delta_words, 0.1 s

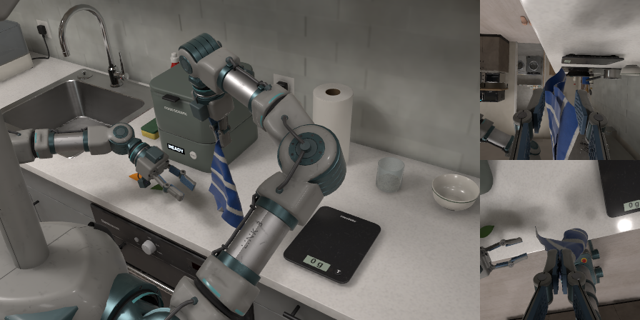R -78 582 908, 10 98 18, 68 6 -73, 2. L -196 769 973, 75 42 -52, 57 -1 82, 36. Base. Camera 888, -4 58 82, 100 7 0

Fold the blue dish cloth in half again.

R left 1 up 1 near 1 tipaway 4 tipright 6 close 1 L left 1 up 1 away 3
